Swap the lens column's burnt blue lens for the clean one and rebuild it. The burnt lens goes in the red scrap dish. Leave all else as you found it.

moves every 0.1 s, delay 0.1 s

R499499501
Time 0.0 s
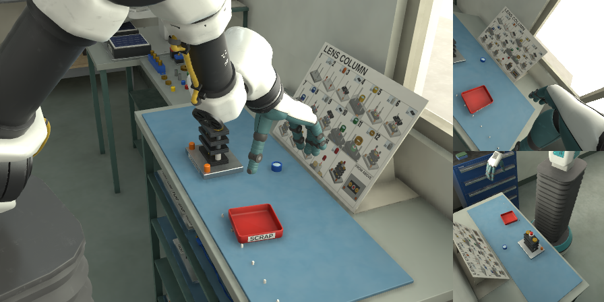C530 R523607434500600500578500563096t515488623i521606624m504606625r487607622l472604602e481509357

R499496501
R498488501e500492497
R498479500e500483496
R498472500e500476496
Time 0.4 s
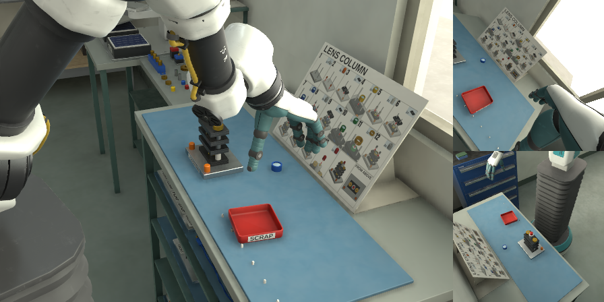C530 R523605434500600500577500563096t515488623i521606624m504606625r487607622l472604602e480508357

R499473500e501477497
R499476501e502480497
R499482501e506484497
R499490501e507491497
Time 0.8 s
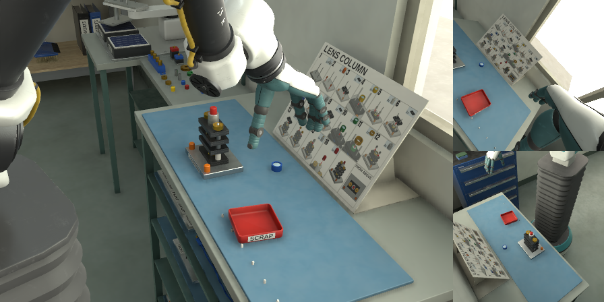C530 R522594433500600500578500563096t515488623i521606624m504606625r487607622l472604602e479498357

hold
hold
hold
hold
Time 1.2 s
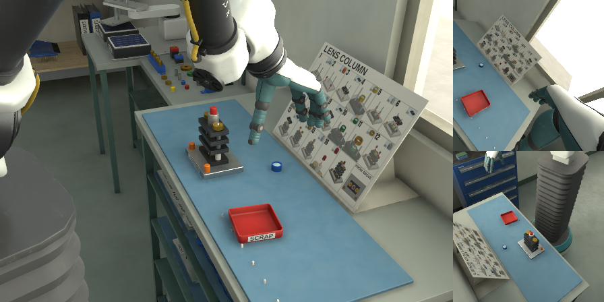C530 R523594433500600500578500563096t515488623i521606624m504606625r487607622l472604602e481495357

hold
B500501503
B501505512
B502511525
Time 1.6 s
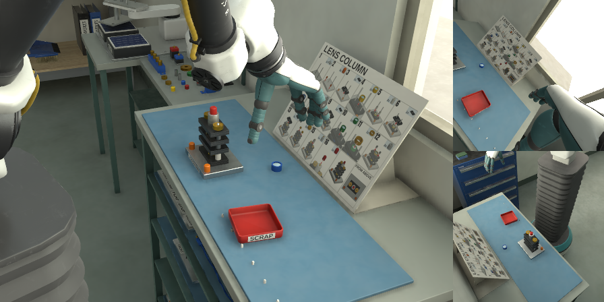C530 R522593434500600500577500563096t515488623i521606624m504606625r487607622l472604602e481495358

B503517538
B503523550
B503527560
B504530567
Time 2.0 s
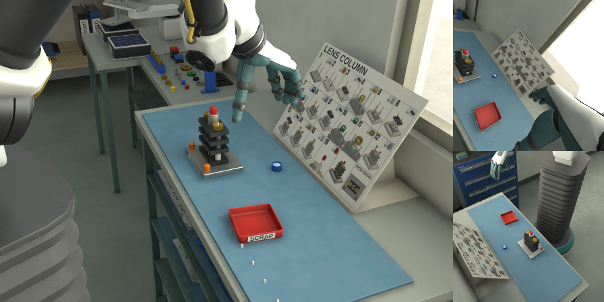C530 R513593457500600500568500573096t515488623i521606624m504606625r487607622l472604602e481495374

B504532572
B504533574
B503533573
B503531569
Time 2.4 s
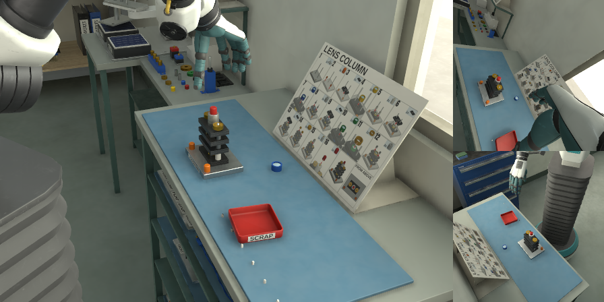C530 R491593493500600500551500586096t515488623i521606624m504606625r487607622l472604602e479495403

B503528563
B503523554
B503518541
B502513529
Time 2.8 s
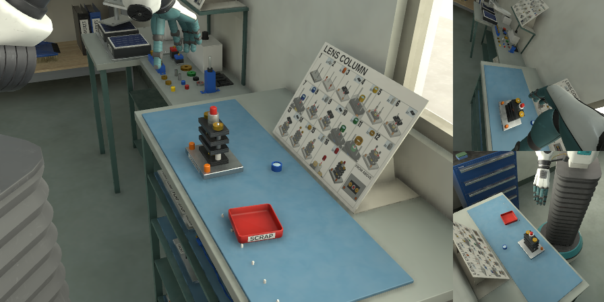C530 R467593517500600500535500594096t515488623i521606624m504606625r487607622l472604602e472495428

B501507515
hold
hold
hold
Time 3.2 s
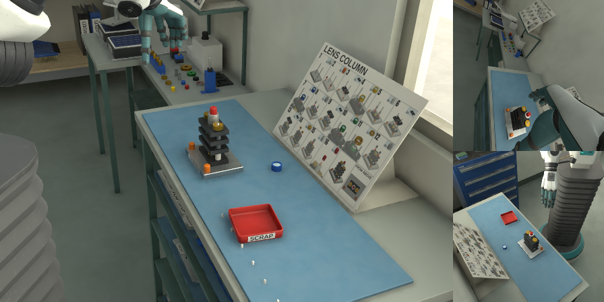C530 R462593522500600500531500595096t515488623i521606624m504606625r487607622l472604602e469496435

hold
hold
hold
Rr500498500
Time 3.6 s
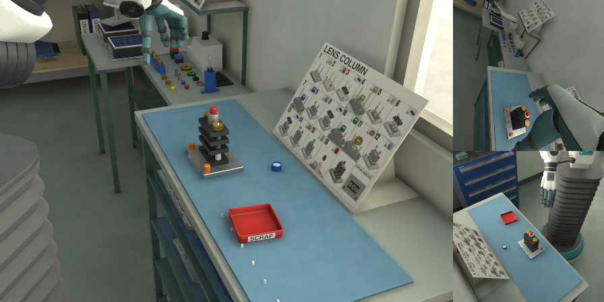C530 R462593522500600500531500595096t515488623i521606624m504606625r487607622l472604602e468495435

Ri501500500m501500500r500475500l501490505
Ri502500500m502500500r501445484l504460505
Ri502500500r502441459l507438484
Rr502462446l506448457
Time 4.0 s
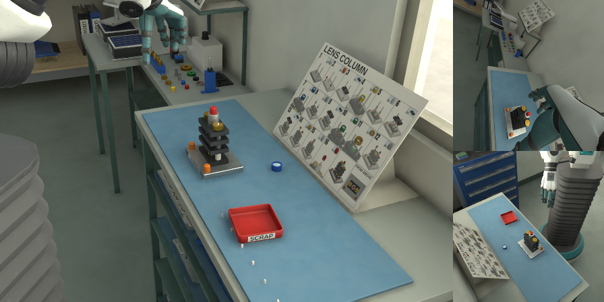C530 R462593522500600500531500595096t515488623i522605624m505606625r488565615l474577610e468495435

Rr502487462l503475456
Rl500497475
Rr500500496l500500493
Rr500500498l501500498
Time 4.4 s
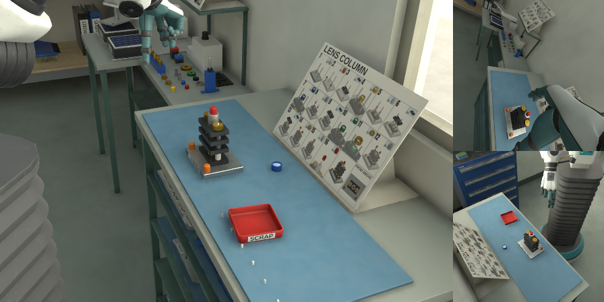C530 R462593522500600500531500595096t515488623i523606624m506606625r490540568l478538564e468495435

R499498500l501500498
R500498500501500500500
R502496501501499499500l500500498
R504495501502499498500
R506493502503498497500l500500499
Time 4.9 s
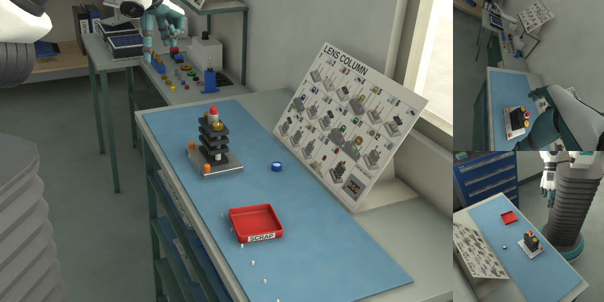C530 R463593522500600501530499595096t515488623i523606624m506606625r490540566l479538561e469496434

R507493502504498497500l500501499
R510491502504498497500
R511490502504498496500
R513489503505497495500
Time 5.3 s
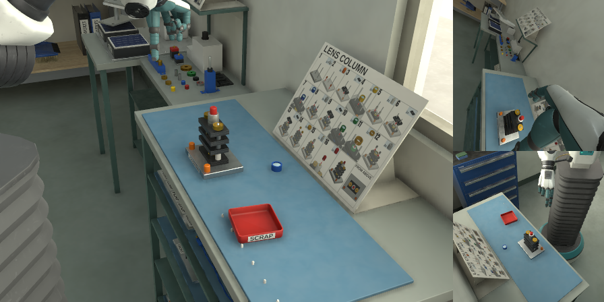C530 R467590523504600506528493596096t515488623i523606624m506606625r490540566l479539560e473499430

R515489503506497495500
R517488502506497495500
R519487502506498494500
R520487501507498493500
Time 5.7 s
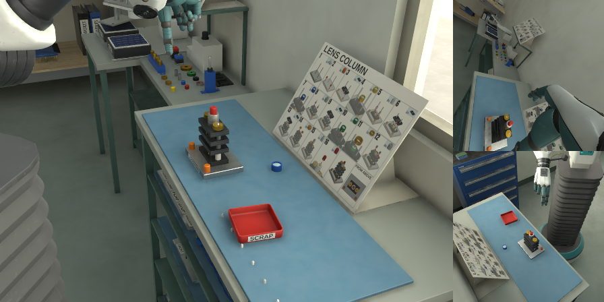C530 R473586524510599513524485596096t515488623i523606624m506606625r490540566l479539560e480505424

R522488501507498492500
R523488500507499491500
R525488499507500491500
R526488498507500491500
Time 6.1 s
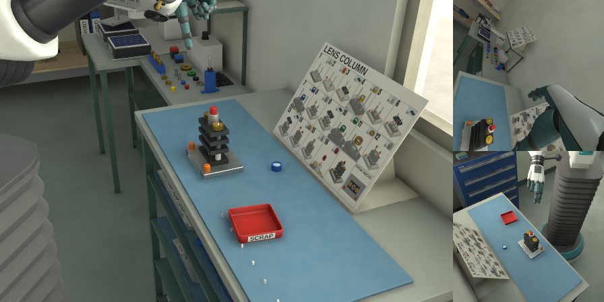C530 R483582525520595523519474595096t515488623i523606624m506606625r490540566l479539560e487515416

R527490497507501491500
R528491496507502490500
R529493495507503489500
R529495494506503489500
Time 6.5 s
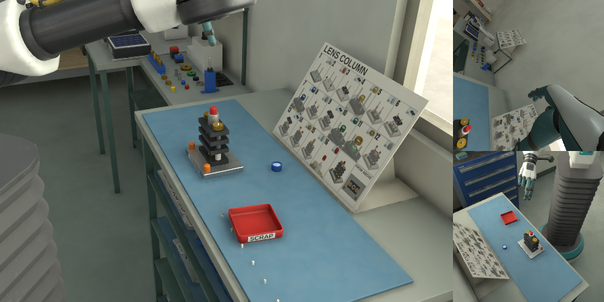C530 R496577523534589532516461591096t515488623i523606624m506606625r490540566l479539560e494530408

R529497493505504490500
R528499491504506491500
R527502491503507491500
R525505491503507491500
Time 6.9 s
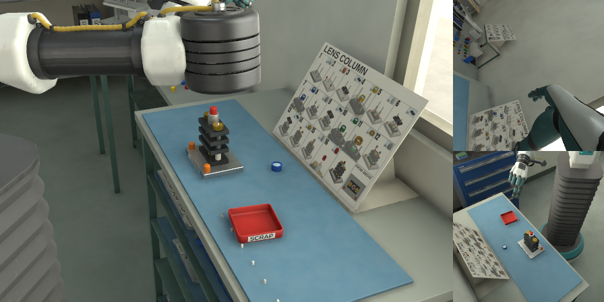C530 R509577520547581535516453587096t515488623i523606624m506606625r490540566l479539560e497550402

R524508490502507492500
R521510490501508493500
R519513490499508493500e490556506
R517516490498509494500e487554508
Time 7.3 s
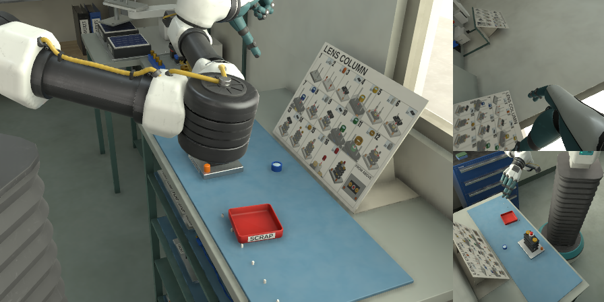C530 R519580515559575532519449584096t515488623i523606624m506606625r490540566l479539560e496572401

R513518491497508496500e484556511
R510520492496508497500
R507521493496508498500
R505522494496509500500
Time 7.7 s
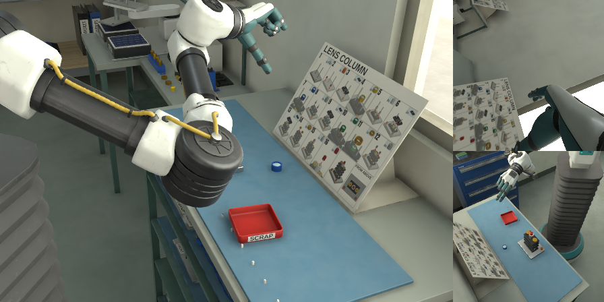C530 R525588511565573522526452584096t515488623i523606624m506606625r490540566l479539560e491593405

R502522497496509502500
R499523499496509505500
R496523502497508508500
R493523505497508511500
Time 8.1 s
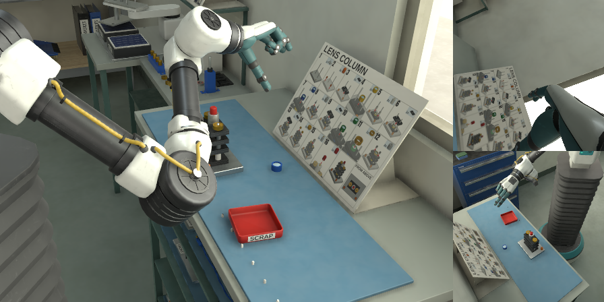C530 R526598509564577510538458582096t515488623i523606624m506606625r490540566l479539560e481611415

R490522508498507513500
R486519512499507515500
R482517515499506516500
R478514519500504517500
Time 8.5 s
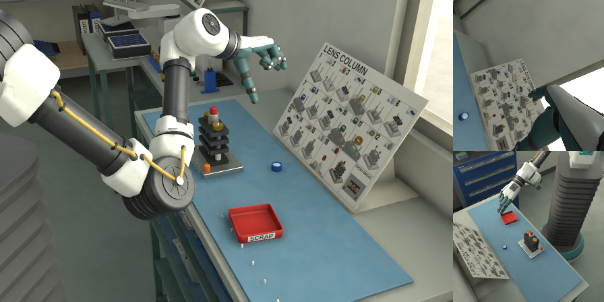C530 R522607512549587503553468579096t515488623i523606624m506606625r490540566l479539560e471620429

R475511521500503517500
R473507522500502517500
R472504522500501516500
R472501521500500514500
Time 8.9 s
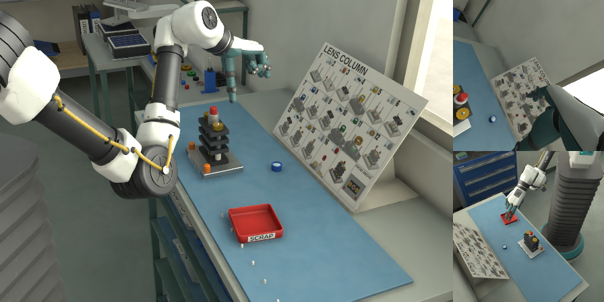C530 R511612520527596501562482576096t515488623i523606624m506606625r490540566l479539560e462623445

R472499519499500513500
R473497517499499511500
R476496515500498510500
R479496513500498508500
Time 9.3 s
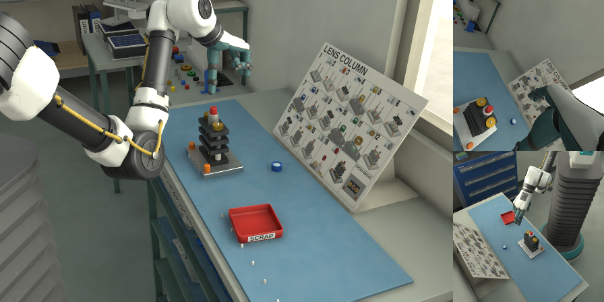C530 R500613528510600500563493577096t515488623i523606624m506606625r490540566l479539560e455621457

R482496510499499507500
R485496508499499505500
R489496505500499503500
R493497503
